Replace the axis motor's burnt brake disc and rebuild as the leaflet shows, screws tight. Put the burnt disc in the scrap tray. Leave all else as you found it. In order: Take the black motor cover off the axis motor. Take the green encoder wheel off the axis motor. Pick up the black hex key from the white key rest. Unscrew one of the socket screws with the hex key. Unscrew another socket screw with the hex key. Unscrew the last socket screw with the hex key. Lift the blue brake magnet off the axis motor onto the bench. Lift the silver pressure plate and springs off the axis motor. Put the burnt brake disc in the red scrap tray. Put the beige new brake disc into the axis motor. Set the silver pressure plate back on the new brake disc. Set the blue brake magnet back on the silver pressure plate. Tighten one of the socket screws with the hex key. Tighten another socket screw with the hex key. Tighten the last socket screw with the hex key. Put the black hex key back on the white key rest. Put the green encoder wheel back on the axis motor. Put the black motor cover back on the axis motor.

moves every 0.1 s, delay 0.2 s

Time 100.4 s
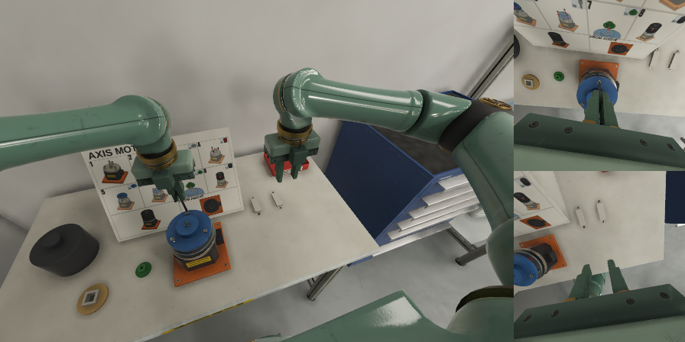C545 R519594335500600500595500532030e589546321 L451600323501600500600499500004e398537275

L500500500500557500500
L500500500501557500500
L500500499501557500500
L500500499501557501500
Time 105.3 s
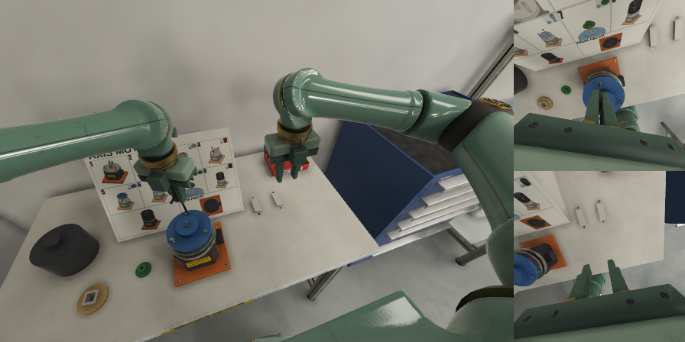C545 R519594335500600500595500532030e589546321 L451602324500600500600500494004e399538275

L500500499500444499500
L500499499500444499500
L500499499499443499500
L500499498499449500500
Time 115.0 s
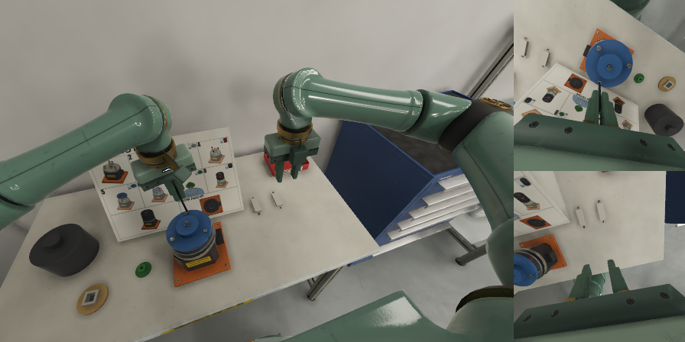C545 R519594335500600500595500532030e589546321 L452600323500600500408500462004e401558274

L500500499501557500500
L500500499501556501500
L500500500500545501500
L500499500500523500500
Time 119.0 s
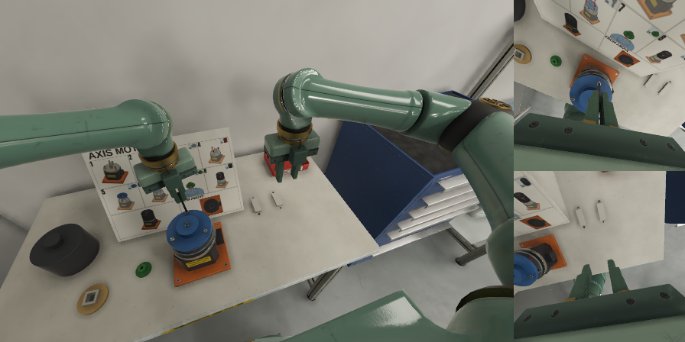C545 R519594335500600500595500532030e589546321 L451602324500600501574500567004e400531276

L501493499500515500500
L500496500500536500500
L499499500500549500500
L499500500500552500500
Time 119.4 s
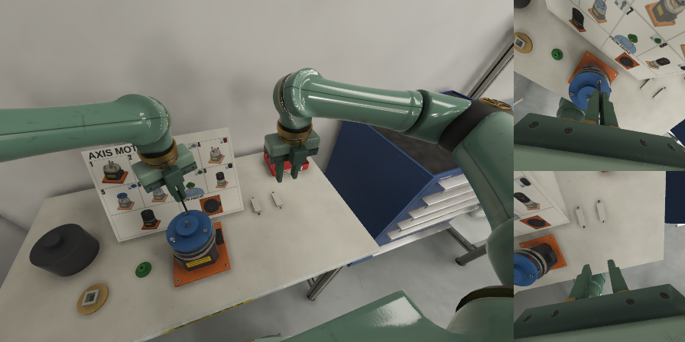C545 R519594335500600501595500532030e589546321 L452600324500600500585500552004e400531276

L499500499501552501500
L500500499501552501500
L501500500500537500500
L500500500500517500500
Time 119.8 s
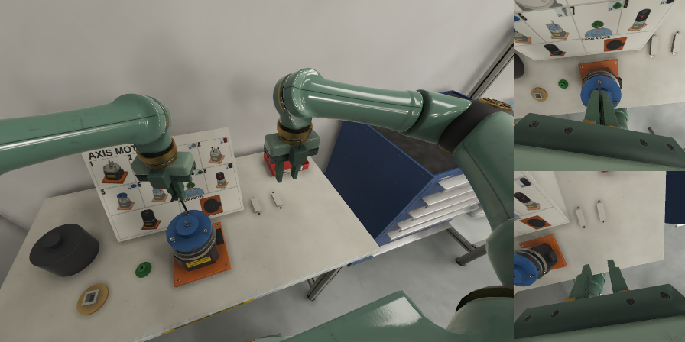C545 R519594335500600500595500532030e589546321 L451600323500600500598500480004e398537275

hold
hold
hold
L500500500
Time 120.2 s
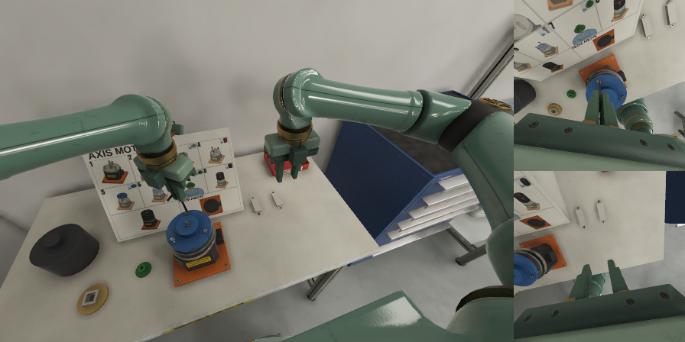C545 R519594335500600500595500532030e589546321 L451600323500600500594500466004e398539275

L499502499
L499503499
L500503499
L500502499
L500502499
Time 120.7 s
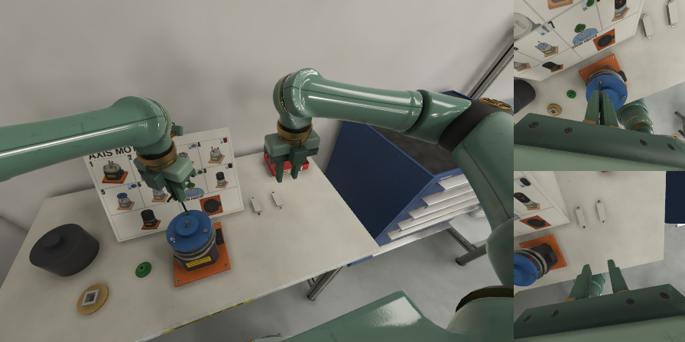C545 R519594335500600500595500532030e589546321 L451601323500600500594500466004e398539275

L500501499500485500500
L501500499500464500500
L501499499499451500500
L501500499499447499500e502488501
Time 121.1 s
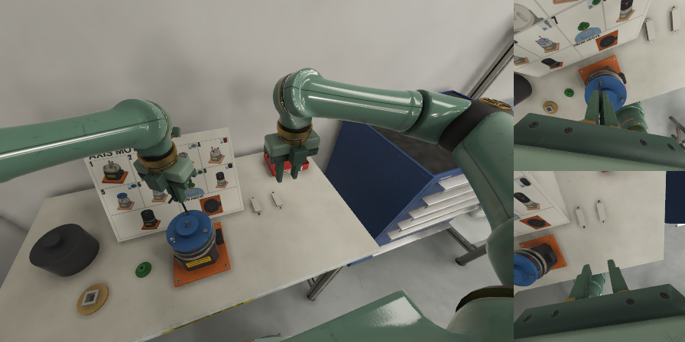C545 R519594335500600500595500532030e589546321 L451602323500600501599500489004e398538275

L500500499499447499500
L500500499500447499500
L500499500500447500500
L500499500500446500500
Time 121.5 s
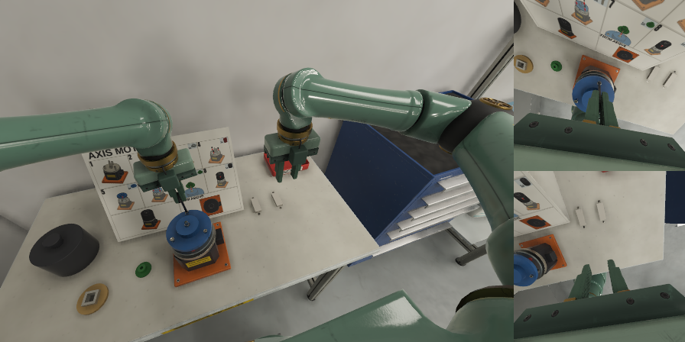C545 R519594335500600500595500532030e589546321 L451602323500600500580500560004e399532276

L500499500499446500500
L500499499500448500500
L499499499500462500500
L499499499500483500500
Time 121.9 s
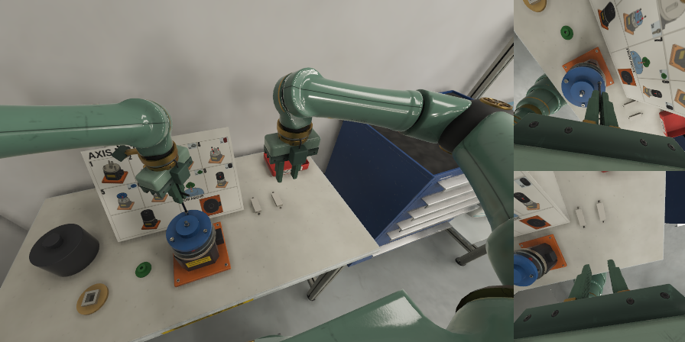C545 R519594335500600500595500532030e589546321 L451602324500600500515500599004e402525276

hold
hold
L500496499
L500493499500504500500
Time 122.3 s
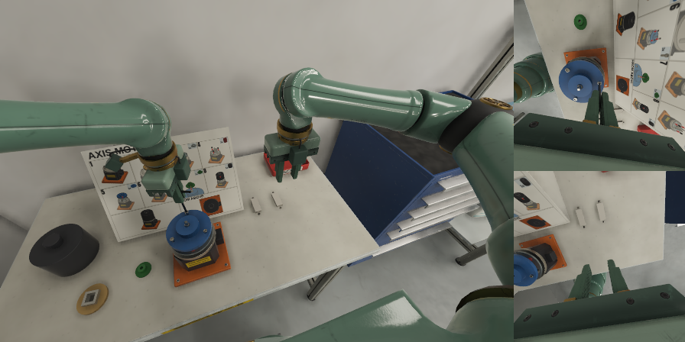C545 R519594335500600500595500532030e589546321 L451601324500600500500500600004e402524276

L500492499500523500500
L500492499500544500500
L500493500500555501500
L500493499500557501500
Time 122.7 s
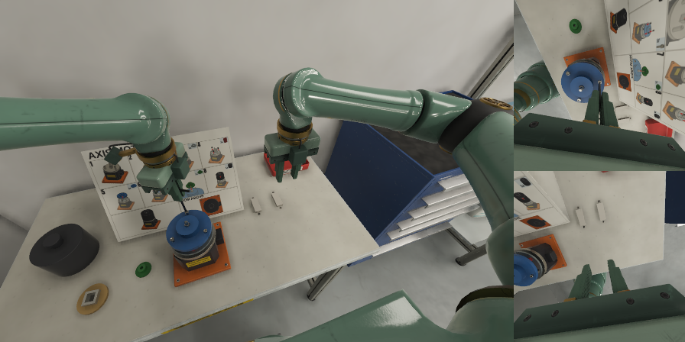C545 R519594335500600500595500532030e589546321 L451599323500600500531500595004e401525275

L501494498500557500500
L503496497500558500500e495518499
L505498495500558500500e497519500
L508499493500558501500e498517500
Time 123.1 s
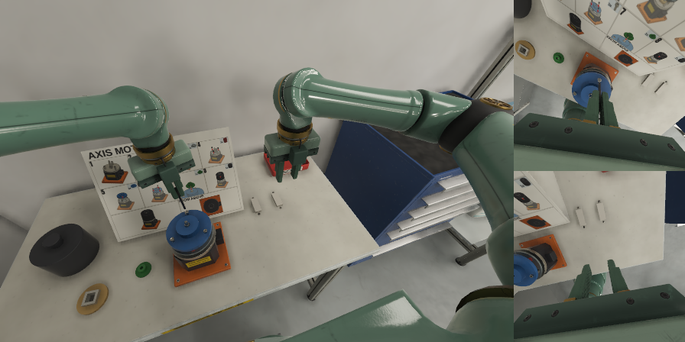C545 R519594335500600500595500532030e589546321 L452596323500600500591500541004e399531275

L510499490501557501500e500516501
L512499489500557500500
L512499488500558500500
L513500488500558501500
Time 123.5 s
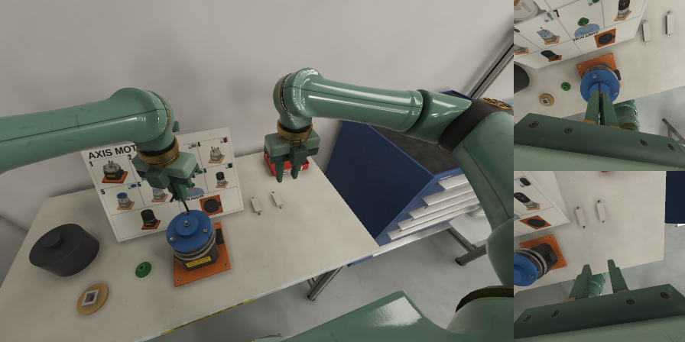C545 R519594335500600500595500532030e589546321 L456596319500600500592500460004e399538275

L513500488501558501500
L513500488500557500500
L512500488500558500500e506519502
L511500489500558500500e507521502
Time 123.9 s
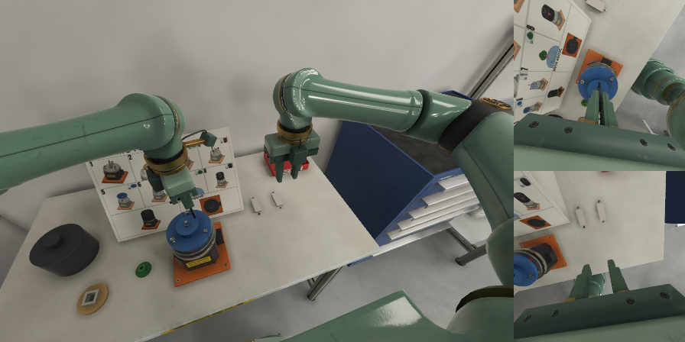C545 R519594335500600500595500532030e589546321 L460596315500600500542500409004e400542276

L510500492501557500500e507520501
L508500493501558501500e507519501
L505502495501558501500e507521500
L503504497500557501500e506523498
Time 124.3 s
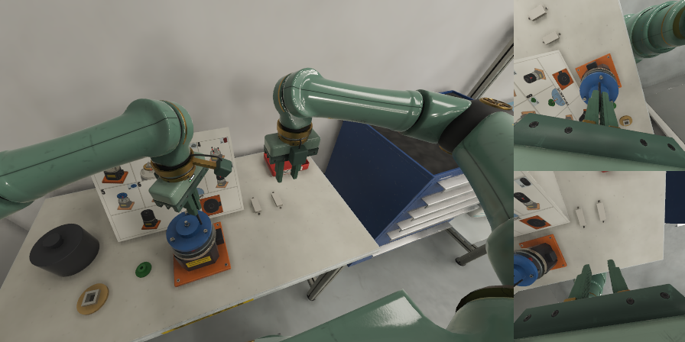C545 R519594335500600500595500532030e589546321 L465596311500600500451500413004e403552277

L501505499500558500500e507524497
L500506500500558500500e507524496
L500506500501558500500
L501505500501557501500e505515497
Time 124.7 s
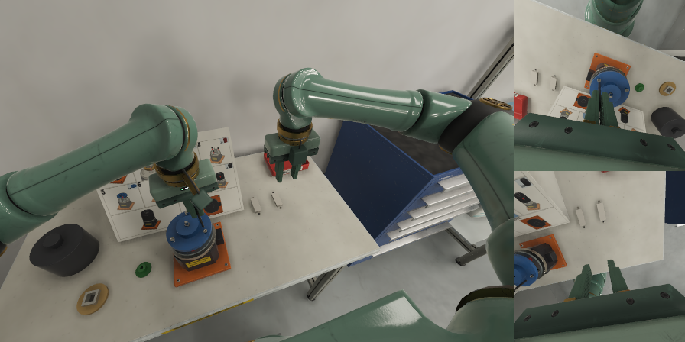C545 R519594335500600500595500532030e589546321 L466598311500600499402500478004e406562276

L501506499501557501500e503508498
L500505499501554501500e501506498
L500503500501535500500e500504498
L500501500
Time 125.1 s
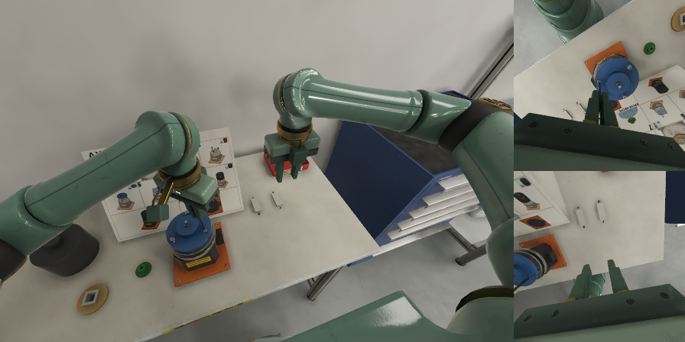C545 R519594335500600500595500532030e589546321 L466601311500600500417500556004e407567275

hold
hold
L500500499500500500500
L501502499
L501503500
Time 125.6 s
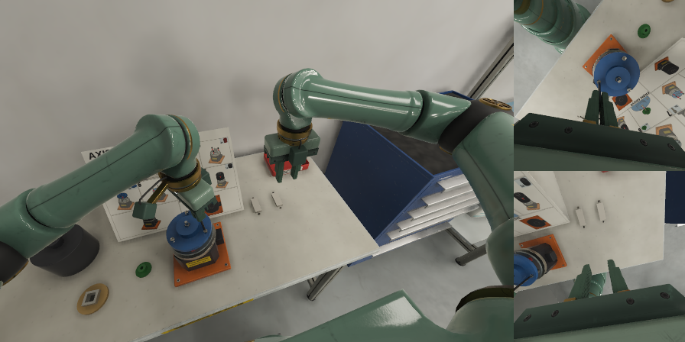C545 R519594335500600500595500532030e589547321 L466601311500600500424500565004e407567275

L501503500
L501502500
L500502499
L500501499500488500500
